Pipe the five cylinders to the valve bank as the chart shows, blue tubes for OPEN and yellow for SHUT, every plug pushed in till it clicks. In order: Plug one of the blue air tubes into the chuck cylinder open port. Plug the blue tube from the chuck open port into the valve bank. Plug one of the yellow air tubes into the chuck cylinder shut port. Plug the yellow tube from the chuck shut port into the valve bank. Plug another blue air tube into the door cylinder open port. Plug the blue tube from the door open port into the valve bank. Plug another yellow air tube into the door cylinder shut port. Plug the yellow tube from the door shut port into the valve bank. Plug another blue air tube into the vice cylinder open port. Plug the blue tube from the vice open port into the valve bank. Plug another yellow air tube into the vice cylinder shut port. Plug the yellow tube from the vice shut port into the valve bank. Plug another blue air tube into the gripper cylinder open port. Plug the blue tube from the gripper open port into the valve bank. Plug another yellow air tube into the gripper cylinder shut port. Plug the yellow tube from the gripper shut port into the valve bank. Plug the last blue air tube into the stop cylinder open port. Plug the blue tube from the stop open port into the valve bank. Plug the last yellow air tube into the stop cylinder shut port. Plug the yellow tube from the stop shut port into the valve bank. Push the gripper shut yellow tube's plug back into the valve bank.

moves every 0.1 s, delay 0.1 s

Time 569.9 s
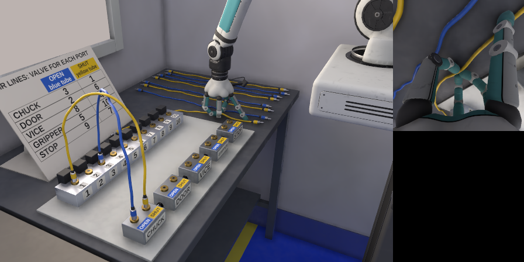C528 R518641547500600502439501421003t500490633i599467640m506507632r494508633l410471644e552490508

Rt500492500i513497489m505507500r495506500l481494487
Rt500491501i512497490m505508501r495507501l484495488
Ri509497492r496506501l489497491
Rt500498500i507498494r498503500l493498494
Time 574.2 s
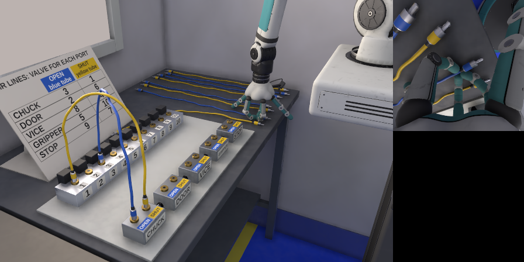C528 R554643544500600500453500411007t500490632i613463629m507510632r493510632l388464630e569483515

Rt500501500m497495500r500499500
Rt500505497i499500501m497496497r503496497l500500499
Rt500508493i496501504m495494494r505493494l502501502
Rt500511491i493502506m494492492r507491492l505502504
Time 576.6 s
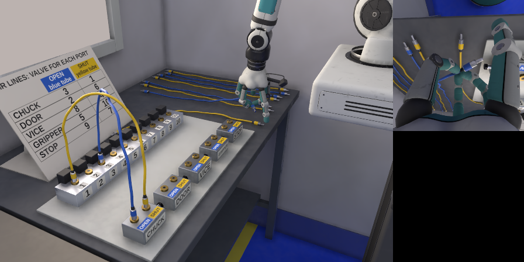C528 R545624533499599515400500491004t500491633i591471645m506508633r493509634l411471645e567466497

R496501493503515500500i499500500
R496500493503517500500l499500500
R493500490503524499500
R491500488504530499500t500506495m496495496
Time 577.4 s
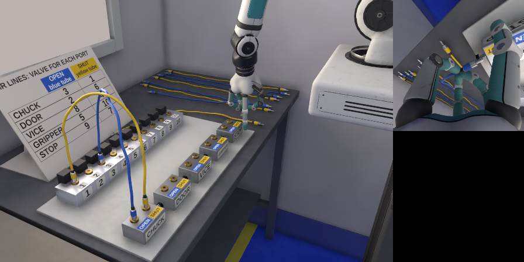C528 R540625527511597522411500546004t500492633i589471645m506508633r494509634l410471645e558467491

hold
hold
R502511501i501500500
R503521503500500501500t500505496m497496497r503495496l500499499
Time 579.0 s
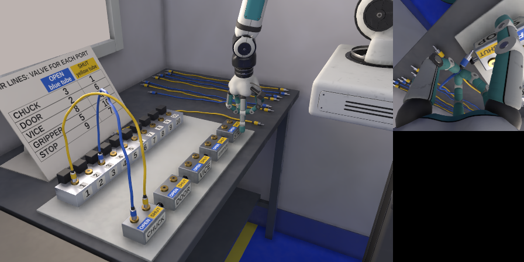C528 R538626524507599514411500546004t500491634i595469642m506508633r493509633l404469642e558468492

R494491489494501503500t500506495
R494493488494501504500i498501501m497498498l502500501
R494496487494500504500i498501501
R495497488494500503500i498501501r503495497l503501501
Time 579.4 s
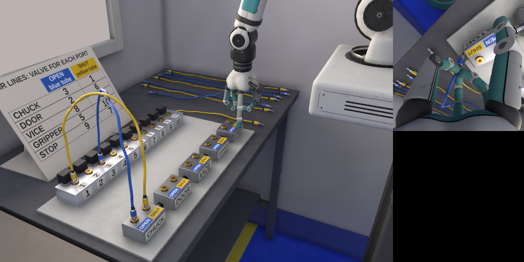C528 R535623520502600505412500547003t500491634i593469643m506506632r494509633l406470643e560465490

R497498492t500505496i498501501l503501501
Ri498501501
Rt500505496i498501501m497499498
Rl501500501
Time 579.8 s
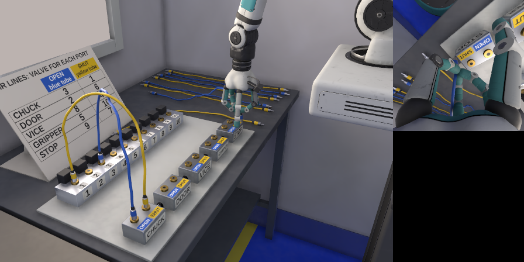C528 R533622516500600500412500547002t500492633i591471644m506505632r494508633l410471644e561465490

hold
hold
R501500500
Rm496498498
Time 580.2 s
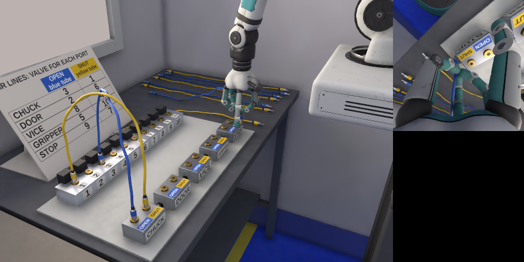C528 R533622516500600500412500547001t500492633i590471645m506505631r494508633l410471645e561465490

hold
Rt500506495i499500501r504495496
hold
hold
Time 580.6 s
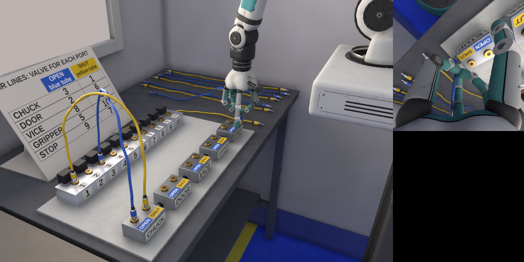C528 R533622516500600500412500547001t500492633i590471645m506505632r494508633l410471645e561465490

Rt500510492i502499499m494495495r506492493l497499499
R502498500t500515486i503499498m491492490r509488488l497499498
R503490503t500516485i502499499m491491489r510487487l499500499
R505480506500498500500i499500500r510486487l501501500
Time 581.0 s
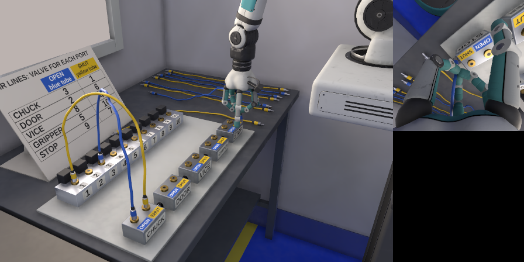C528 R533622516500600500412500547000t500493633i591471645m505504631r494508632l408470644e561465490

R504471505500496500500l502501501
R502462502500493500500
R500453498500490500500
R499446494500487500500
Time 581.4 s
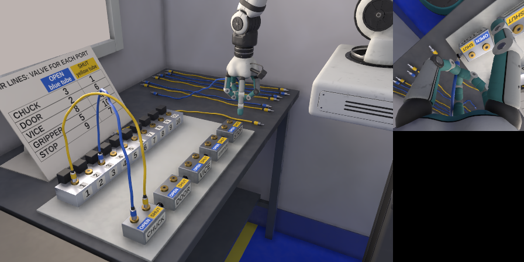C528 R534610518500600500409500541000t500494633i590471645m505504631r495508632l410471645e568457484

R498442492500485500500
R497440492500485500500i499500500
R495441490500484500500
R494442487500483499500l501500500
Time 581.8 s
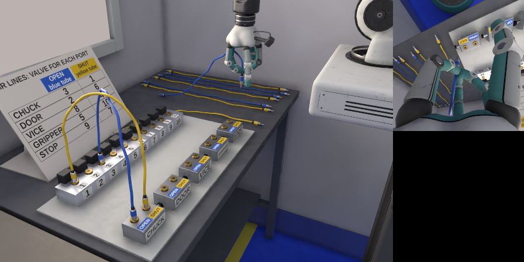C528 R533585515499600500402499521000t500494632i589471645m505504631r495508632l410471645e583446468

R492444483499483499500
R489448479499483500500
R484459474499485500500
R479471469499487500500
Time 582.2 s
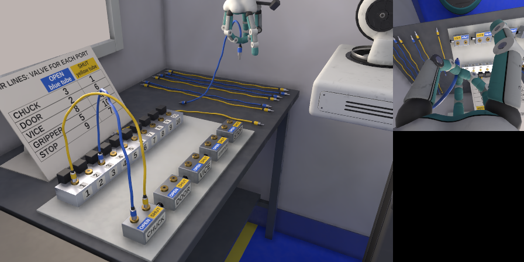C528 R529560508500600500400500495000t500494632i589471645m505503631r495508632l411471645e597442454

R474488463500490500500
R471502458500493500500
R470514456500495500500
R472523456501497500500
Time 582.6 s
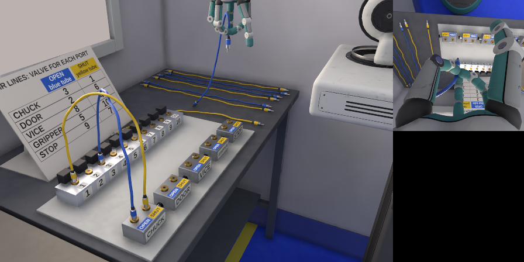C528 R518554491500600501402500479000t500494632i589471645m505503631r495508632l411471645e598442451

R476531457502499500500
R480537459504499500500
R483541461505500500500
R484542461505501500500
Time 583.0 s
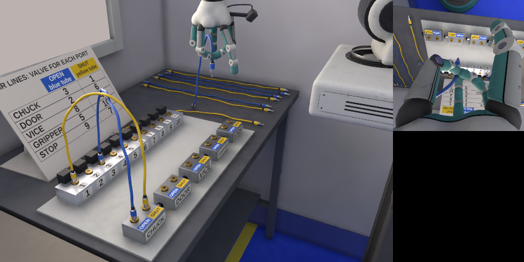C528 R507567472501600506403503476000t500494632i589471645m505503631r495508632l411471645e587443452

R484543461505500500500
R484544461505500500500
R484543461505501500500
R483541461505501500500
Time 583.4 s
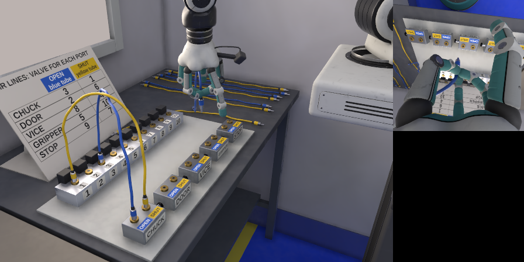C528 R500586455503599514403506477000t500494632i589471645m505503631r495508632l411471645e568449448

R481537460504500500500
R477530460503500500500
R473521460
R471515461
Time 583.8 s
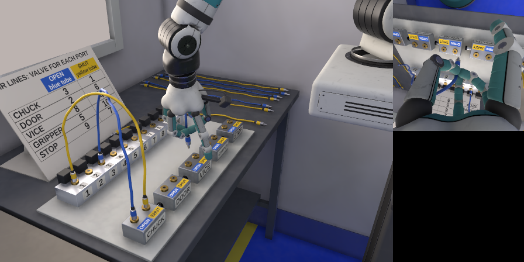C528 R490602437504598521403509478000t500494632i589471645m505503631r495508632l411471645e550461437

R475513469
R481514478
R490516488
R497516495
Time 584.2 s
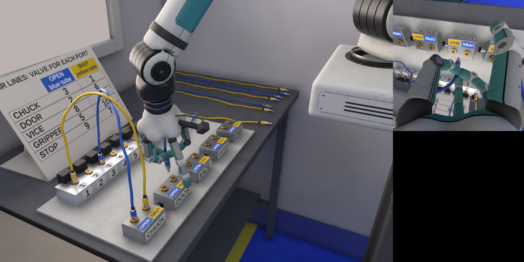C528 R479609423504598522403509478000t500494632i589471645m505503631r495508632l411471645e541471429

R500510499
R501503500
R502500501
hold
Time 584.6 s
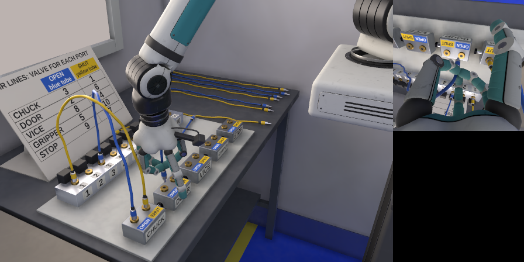C528 R478614421504598521403509478000t500494632i589471645m505503631r495508632l411471645e538474428

hold
hold
hold
R501499501501500500500
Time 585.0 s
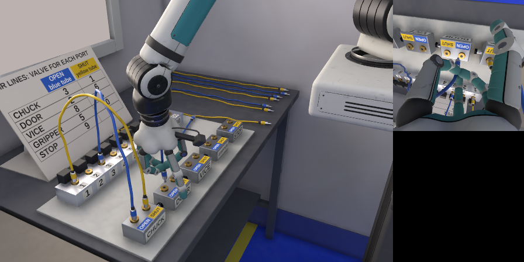C528 R478614422504598521403508478000t500494632i589471645m505503631r495508632l411471645e538474428

R501498501
hold
hold
hold
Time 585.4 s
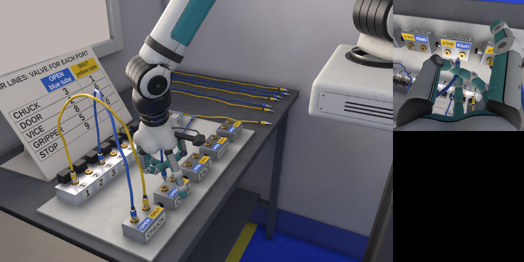C528 R478614422504598522403509478000t500494632i589471645m505503631r495508632l411471645e538474428

R503502502492501504500
R503505503485503508500
R502504503489503507500
R501504501
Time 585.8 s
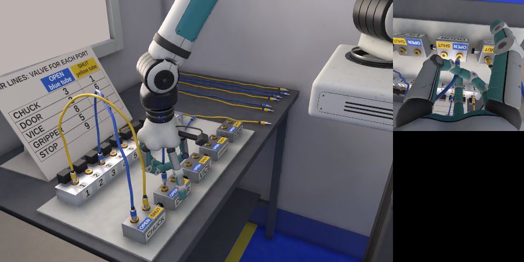C528 R478616422497600509402499480000t500494632i589471645m505503631r495508632l411471645e539472432

R501505500
R501505500
R501505501
R502506501
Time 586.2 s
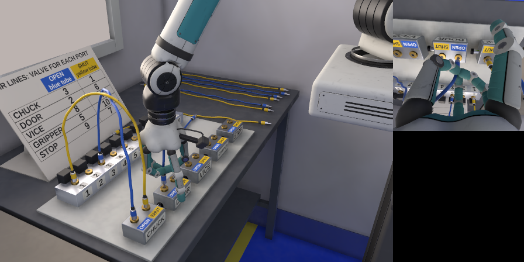C528 R478618422496600508402498481000t500494632i589471645m505503631r495508632l411471645e539472432

R502505501r509487488
hold
R502504501m491491490
hold
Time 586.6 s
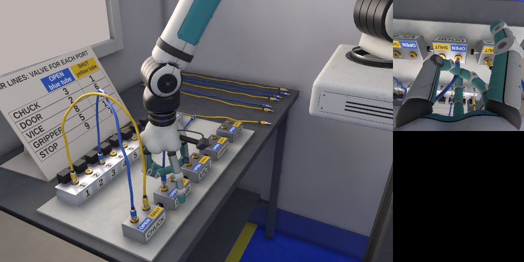C528 R478618422496600508402497481000t500494632i589471645m505503631r495508631l411471645e538473432

hold
R502500501
R502497501
R501494501
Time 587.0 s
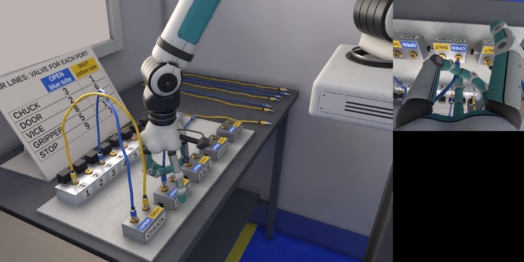C528 R478618422496600508402498481000t500494632i589471645m505503631r495508631l411471645e538473432

R501492501
R501491501
R502491501
hold
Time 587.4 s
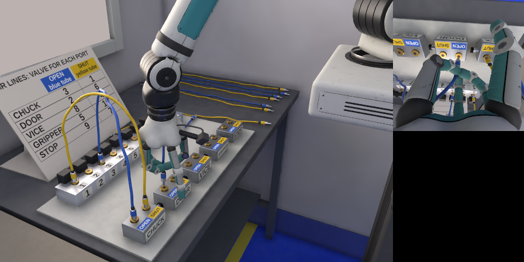C528 R478615422496600508402498481000t500494632i589471645m505503631r495508632l411471645e540471433

R501497500
R501498500
hold
hold
hold
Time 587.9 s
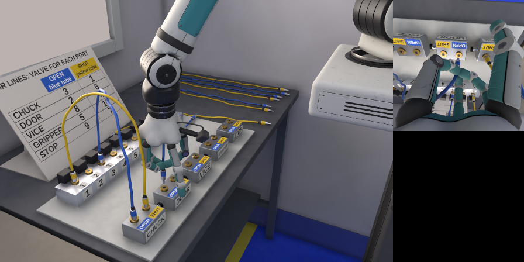C528 R478614422496600508402498481000t500494632i589471645m505503631r495508632l411471645e541470433

R502503500499499500500
R502506500498499499500
R501506500
R500504500
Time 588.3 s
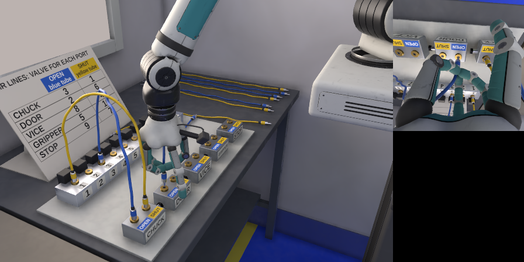C528 R478616422497600506402498480000t500494632i589471645m505503631r495508632l411471645e540471433

R501504501
R502505501
R502505501
R502504500
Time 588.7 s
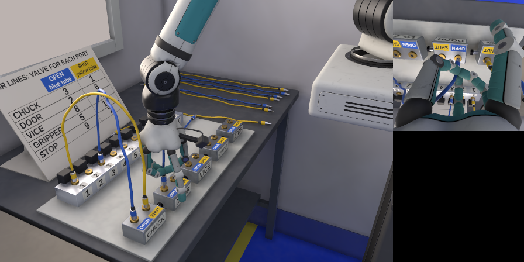C528 R478618422497600506402499480000t500494632i589471645m505503631r495508632l411471645e538473433

R502503500
hold
hold
R501497501
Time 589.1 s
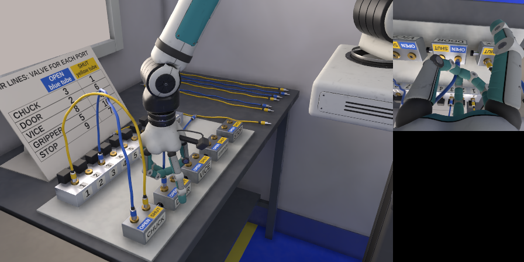C528 R478619422497600506402498480000t500494632i589471645m505503631r495508632l411471645e538473432

R502493501
R502491500
R501490500
R501490500
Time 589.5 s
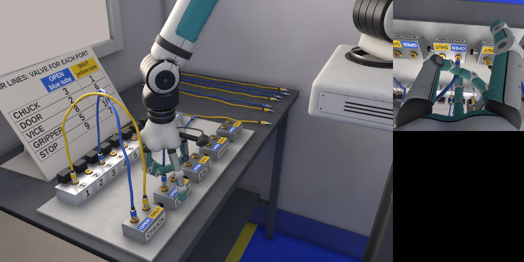C528 R478616422497600506402498480000t500494632i589471645m505503631r495508632l411471645e539472433

R501491501
R501494500
R501497500
hold
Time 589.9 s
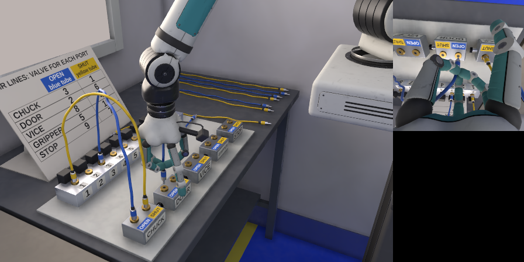C528 R478614422497600506402499480000t500494632i589471645m505503631r495508632l411471645e540470433

hold
hold
R501503501501500500500
R500507501501500501500
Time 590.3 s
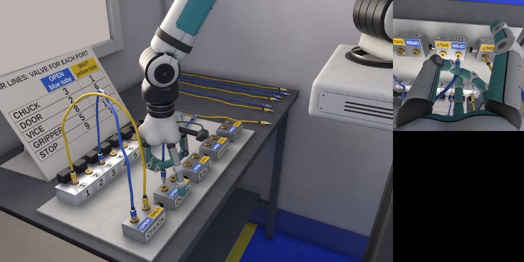C528 R478614422497600506402499480000t500494632i589471645m505503631r495508632l411471645e540470433

R500507501501500501500
R501505501
R502504501
R502504501
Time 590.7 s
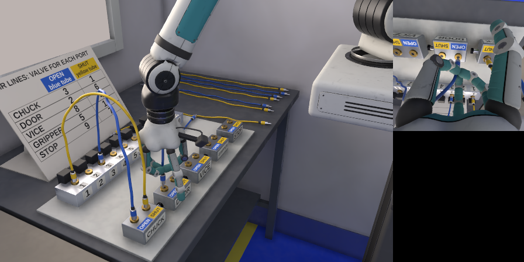C528 R477617422497600507402498480000t500494632i589471645m505503631r495508632l411471645e539472432

R502505501
R502506501
R502506501
hold
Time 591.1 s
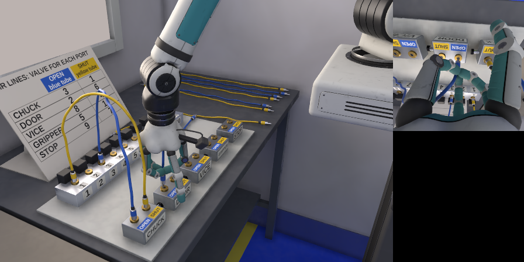C528 R477618422496600507402498480000t500494632i589471645m505503631r495508631l411471645e538473432

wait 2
R502504501
R502501501
R502497501
R502495501
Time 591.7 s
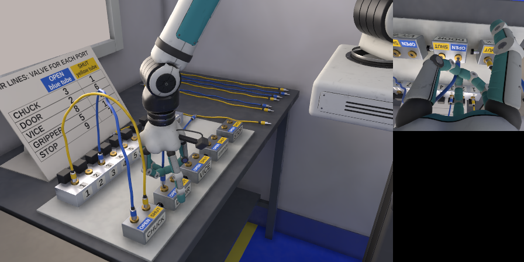C528 R477618422496600507402498480000t500494632i589471645m505503631r495508631l411471645e538473432

R501493501
R501491501
R502491500
R502494500
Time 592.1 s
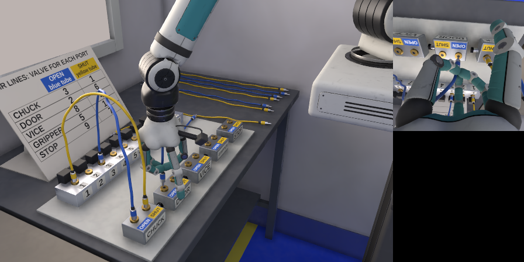C528 R477615422497600507402498480000t500494632i589471645m505503631r495508632l411471645e539471433

R501496500
hold
hold
hold
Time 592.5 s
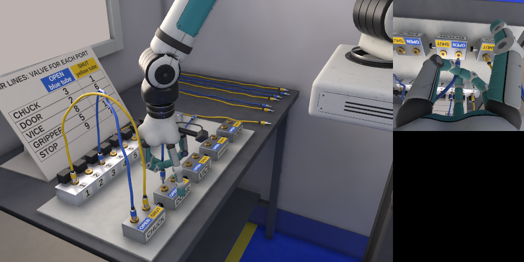C528 R477614422497600507402498480000t500494632i589471645m505503631r495508632l411471645e540470433

R502503500
R503506500499501499500
R502506500
R501505501
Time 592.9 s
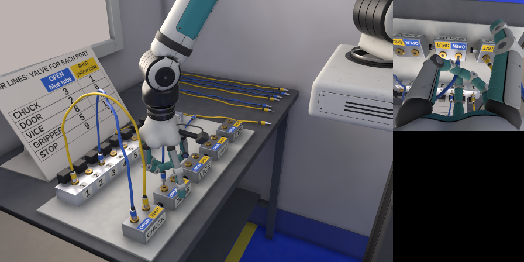C528 R478615422497600507402499480000t500494632i589471645m505503631r495508632l411471645e539471433

R501504501
R502504501
R502504500
R502505500
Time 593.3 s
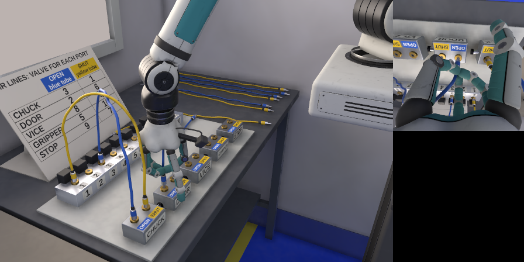C528 R478618422498600506402499481000t500494632i589471645m505503631r495508632l411471645e538473433

hold
hold
hold
R502504501
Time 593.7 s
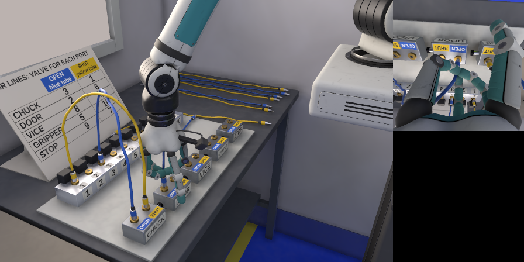C528 R478619422498600506402499481000t500494632i589471645m505503631r495508632l411471645e538474432

R502507501
R502508501
R502509500
R502510500
